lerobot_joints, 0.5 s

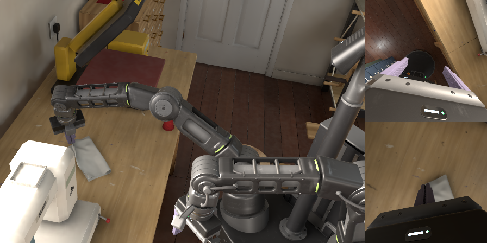R joints 51 39 8 51 -37 73 62, 399 -733 43, -16 -24 -96, -97 19 12, 2. L joints -70 22 -32 93 -4 81 40, 389 -42 223, 0 0 -100, 0 -100 0, 110. Torso joints 533. Camera 857 376 1126, -52 -58 -63, -80 59 11
{"right_j1.pos": 50.9, "right_j2.pos": 39.3, "right_j3.pos": 7.6, "right_j4.pos": 51.3, "right_j5.pos": -36.7, "right_j6.pos": 73.4, "right_j7.pos": 61.8, "right_grip.pos": 2, "left_j1.pos": -70.1, "left_j2.pos": 21.7, "left_j3.pos": -32.2, "left_j4.pos": 93.3, "left_j5.pos": -4.3, "left_j6.pos": 80.7, "left_j7.pos": 39.7, "left_grip.pos": 100, "t1.pos": 533.4}

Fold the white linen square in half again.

{"right_j1.pos": 50.7, "right_j2.pos": 40.8, "right_j3.pos": 7.3, "right_j4.pos": 51.2, "right_j5.pos": -37.3, "right_j6.pos": 71.4, "right_j7.pos": 61.4, "right_grip.pos": 0, "left_j1.pos": -70.1, "left_j2.pos": 21.7, "left_j3.pos": -32.2, "left_j4.pos": 93.3, "left_j5.pos": -4.3, "left_j6.pos": 80.7, "left_j7.pos": 39.7, "left_grip.pos": 100, "t1.pos": 533.4}
